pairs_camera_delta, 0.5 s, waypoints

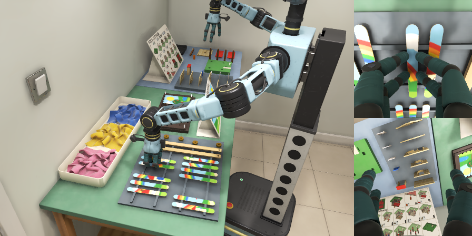R 206 -474 1574, -2 83 56, -48 48 -73, 112, tips 19 -66 131, 19 66 131, -19 66 131, -19 -66 131. L -95 182 1104, -2 83 56, 20 -55 81, 9, tips 18 11 130, 19 -14 131, -19 -13 131, -19 12 131. Base. Camera 798, 2 -83 -56

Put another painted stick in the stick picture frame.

R: position x=+0 y=+0 z=+0 rotation rx=+0.0 ry=+0.0 rz=+0.0 | L: position x=+0 y=-7 z=-4 grip=-9 thumb thumb_x=+0 thumb_y=-9 thumb_z=-3 index index_x=+0 index_y=+13 index_z=-5 middle middle_x=+0 middle_y=+13 middle_z=-5 ring ring_x=+0 ring_y=-12 ring_z=-5 | base forward=+0 left=+0 turn_left=+0.0
